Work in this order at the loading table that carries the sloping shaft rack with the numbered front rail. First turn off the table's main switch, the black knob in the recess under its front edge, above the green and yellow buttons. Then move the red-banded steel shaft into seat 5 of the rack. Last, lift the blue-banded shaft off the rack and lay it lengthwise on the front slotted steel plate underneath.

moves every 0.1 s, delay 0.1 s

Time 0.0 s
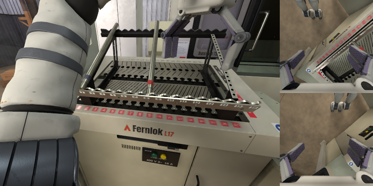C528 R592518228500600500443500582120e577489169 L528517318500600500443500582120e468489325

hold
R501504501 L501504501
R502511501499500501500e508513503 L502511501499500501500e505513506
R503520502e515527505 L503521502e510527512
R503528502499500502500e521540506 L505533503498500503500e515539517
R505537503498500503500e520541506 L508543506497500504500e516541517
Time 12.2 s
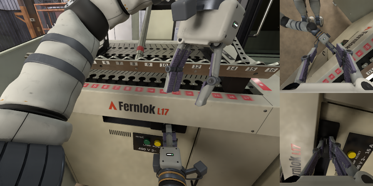C528 R526581330518500598518598497014e539604214 L524529309485598489442500582059e471497329

hold
hold
R499501500499500493500
R499501500497500487500
R499501499496500482500
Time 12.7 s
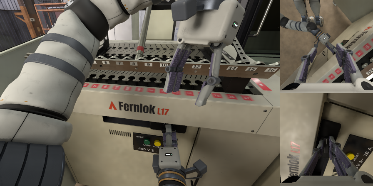C528 R526581330518500598527596495014e540603214 L524529309485598489442500582059e472497329

R499501499496500480500
R499502499496499479500
R499502500496499479500 L500500499
R499502500496499479500
R499502500496500479500
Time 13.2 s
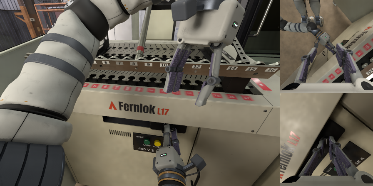C528 R526581330518500598555583490014e546600216 L524529309485598489442500582059e472497329

R499502500495500478500
R500502500495500478500
R500502500495500478500
R500502500496500479500
R500502500496500479500
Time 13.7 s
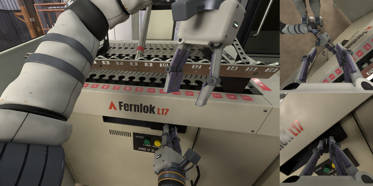C528 R526581330518500598579559486014e552596219 L524529309485598489442500582059e472497329

R500502500495500479500
R500502500495500478500
R500502499495500479500
R500502499496500480500
R500502499496500482500
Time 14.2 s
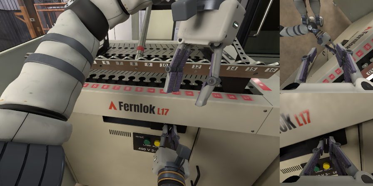C528 R526581330518500598594528483014e557591222 L524529309485598489442500582059e472497329

R500502499497500484500
R500502499497500486500
R500502499497500488500
R500502499498500491500
R500502499498500494500
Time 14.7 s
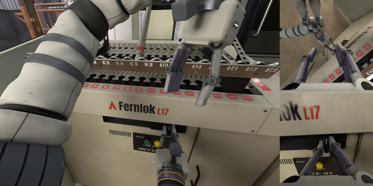C528 R526581330518499598598504482014e560587224 L524529309485598489442500582059e472497329

hold
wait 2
R501502499499500497500
R501502499499500496500
R501502499498500494500
R500502499498500493500
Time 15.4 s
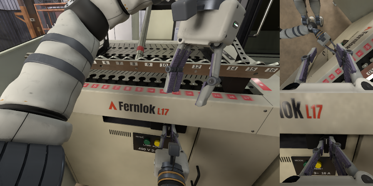C528 R526581330517499598598499483015e561586224 L524529309485598489442500582059e472497329

hold
hold
R500502499499500496514
R500502499499500496513
hold
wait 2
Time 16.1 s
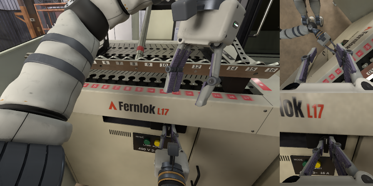C528 R526581330517500598598496483016e561586224 L524529309485598489442500582059e472497329

hold
hold
R499500497500500500500
R499500493500500501500
R498500485500500502500
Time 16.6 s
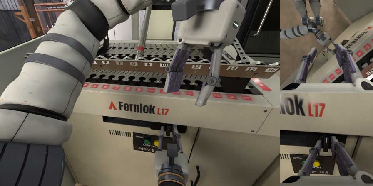C528 R526581329517500598598493483029e562585224 L524529309485598489442500582059e472497329

R498499479500500503500
R501499473501500504500
R506499471501501504506
R514501471
R521502473500500502512
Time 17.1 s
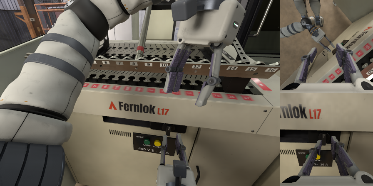C528 R526581318518500598598499482029e565588217 L524529309485598489442500582059e472497329

R527500476
R529497478501500501517
R530497480
R530498481501501500506
R531499481
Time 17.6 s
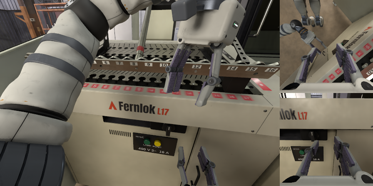C528 R539581306517500598598500483050e575587203 L524529309485598489442500582059e472497329

R530500482500500500505
R530500482
R530500482500500500504
R528499483
R524500485
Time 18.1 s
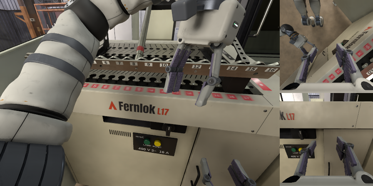C528 R554580297517500598598500483062e584582188 L524529309485598489442500582059e472497329

R517500490
R511501494
hold
hold
hold
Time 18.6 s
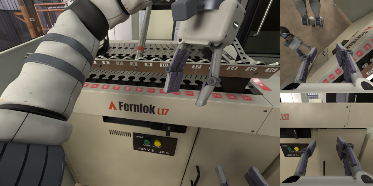C528 R560580294517500598598500483062e586579180 L524529309485598489442500582059e472497329

R500499500
R499495500e500495501 L500496500e500496499
R499489500e501488502 L499489499e499489498
R499481500e500479502 L499482499e497480496
R500476500500500499500e501473501 L499476499501501499500e496473494
R500470501e501469502 L500470500e496468491
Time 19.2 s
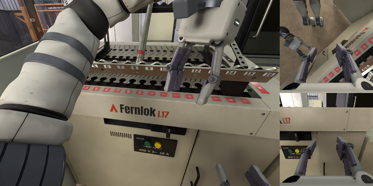C528 R560579294518500598598500482062e587579181 L525528309485598489442500582059e472497329

R501470501e501468501 L499469500e495467490
R500470500501500500500e500469501 L499471499e495467490
R500473500e499470500 L499474499e494467490
R500474500e498470499 L500474499501500499500e494466489
R500475500500500499500e498469499 L499475500e493466489
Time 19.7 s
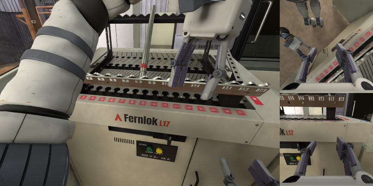C528 R563577296518499598598499482062e590576183 L527527311485598490443500582059e473494326

R500477500e497470498 L499477500e493465487
R500475500e496469498 L499476500e493463485
R500475500e495468497 L500475499e493462484
R499476499e494467497 L500475499e494462482
R499478500e493467497 L500477500e494463481
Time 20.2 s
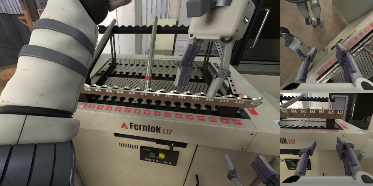C528 R568578300518498598598498482062e594575186 L532528314486599490443500582059e475490323

R500479500e492467496 L500478501e496463478
R500481500e490467496 L501481501e498464476
R500490499499500501500e487472495 L502489501500500500500e501469476
R500500499498500502500e489483496 L503498502499499501500e505479480
R500505499 L503504502e505490488
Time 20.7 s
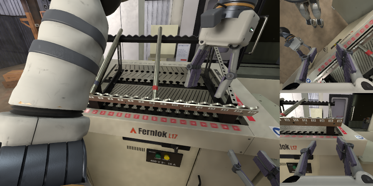C528 R577582306518498598598499482062e598572191 L541532320486598490443500582059e483486319

R500506500 L502505502500500501500
hold
hold
hold
L499499503501499499500
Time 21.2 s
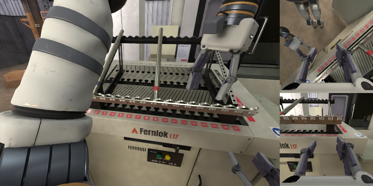C528 R578585306518500598598500482062e597572191 L542533321484598490443500582059e485484316

L498499506502498499500
L496498511503497498500
L496497517505496497500
L495496525507494495500
R500499500 L493495531509492494500
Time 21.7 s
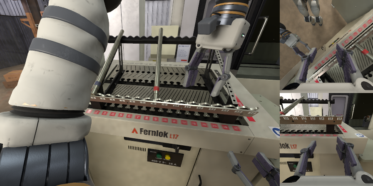C528 R578585306518500598598500482062e597572191 L541533327488599494439498579059e483483317

L492493537511490493500
L492493540512489493500
L492493544513489492500
L491493547513489492500e483501505
L490492547513488492500e483502505
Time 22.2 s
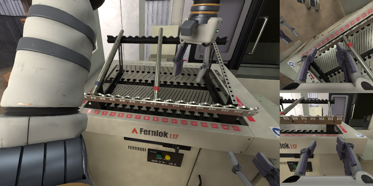C528 R578585306518500598598500482062e597572191 L538531345499599510426493567059e475483318

L489492545513488492500e483504507
L489494544514488492500e482507510
L488494545514489492500e482510513
R500498500500500500500 L488493546514489492500e485510513
L490493546513488492500e489508509
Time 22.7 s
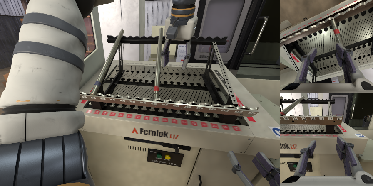C528 R578585306518500598598500482062e597571191 L533528365507595529415491552059e468486322

L491494545513488492500e491507507
L491494545513488492500e492506506
R500500500 L490493545514489492500e494505506
L490490544514489492500e496504505
L491493540513489493500
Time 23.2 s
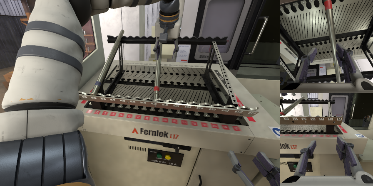C528 R578584307518500598598500482062e598571191 L528524389512585551405495531059e464489326

L492493536511490494500
L493494529509492495500
L495496523508494496500
L497498516506496497500
L499499510504497498500
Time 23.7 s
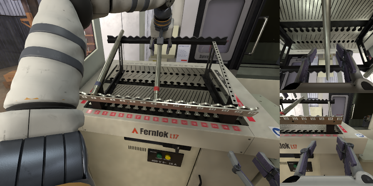C528 R578585306518500598598500482062e598571191 L524522404511575565401499517059e464491328

L499500505
hold
L500500500
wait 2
L501502502500500500497
L501505504500500500494
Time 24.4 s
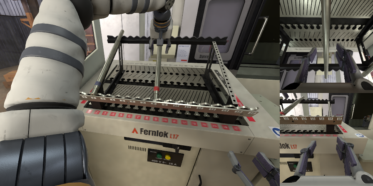C528 R578585306518500598598500482062e598571191 L524522406510574567401500515059e464491328

L501509507
L500512510500500499490
L500514512
L501515513500500500496
L502515514
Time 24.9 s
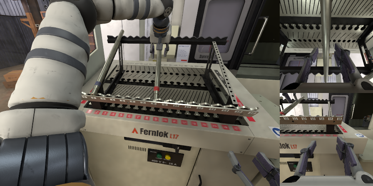C528 R578585306518500598598500482062e598571191 L524527410511574567401501515046e465493330

L503514514
L502513513
L502512511
L501510509
L501506506
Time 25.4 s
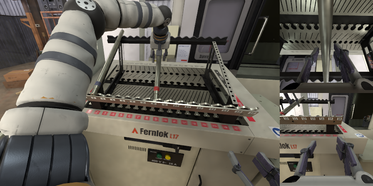C528 R578585306518500598598500482062e598571191 L526534416510574567401500515045e469497333

L500503503
hold
hold
L500500500500500500460
L500500500500500500460
L500500500500500500460
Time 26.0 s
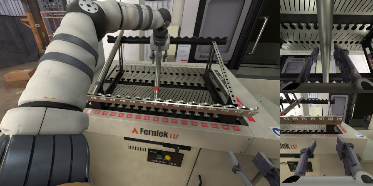C528 R578585306518500598598500482062e598571191 L526535417510574567401500515045e469498334

hold
L500500500500500500462
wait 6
L498499500
L498497499
L498493499
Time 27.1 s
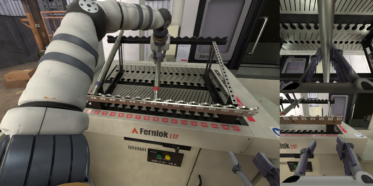C528 R578585306518500598598500482062e597571191 L526535417511574567401500515023e469497334

L498489498
L499485497499500500500e500500499
L500481495
L501479492499501499500
L501482490499501500500
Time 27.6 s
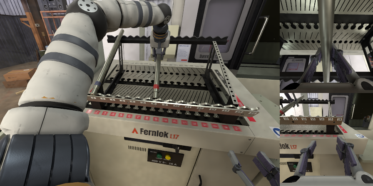C528 R578584306518500598598500482062e598571190 L525532416510575565401500516023e469498333

L500478489499501500500
L499479489498500500500
L499481491
L499487493499500501500
L500490495
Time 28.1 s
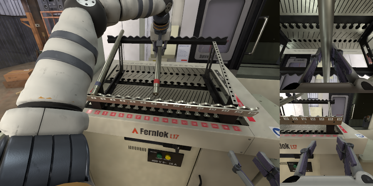C528 R578584306518500598598500482062e598571190 L525525413511577563401501517023e470495332

L500491495499500500500
hold
L499493497500500500500
hold
hold
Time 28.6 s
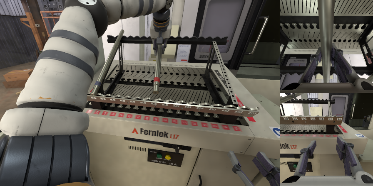C528 R578585306518500598598500482062e598571190 L525524412511578562401500517023e471495331

hold
hold
L500495496
L500495495
hold
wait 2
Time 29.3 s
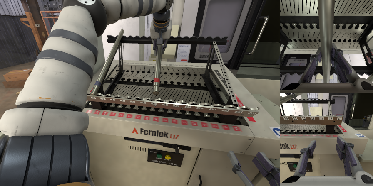C528 R578585306518500598598500482062e597571190 L525524412511577562401500517023e470495331

hold
L499494497
L497494496
L495494496499500500500
L492494496
L489494497498500500500
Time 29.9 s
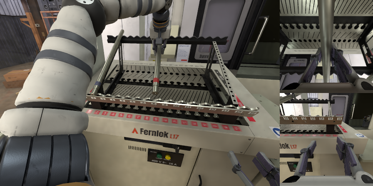C528 R578585306518500598598500482062e597571190 L524524412511578562401500517023e469495331

L486495498498500501500
L483496498498500501500
L481496497498500500500
L479496497499500500500
L478495497
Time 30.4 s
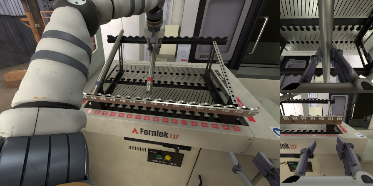C528 R578585306518500598598500482062e597571190 L518524412511580559402500518023e465495331

L478495498e481505501
L478495498e480510504
L477495499e480516508
L477495500e481519509
L478495501e484518508
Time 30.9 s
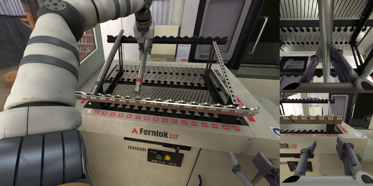C528 R578585306518500598598500482062e597571190 L507525412511580559402500518023e454499333

L479496500e486517507
L480497499e487516506
L480497499e488516505
L481497500e489516504
L483501502e492512503
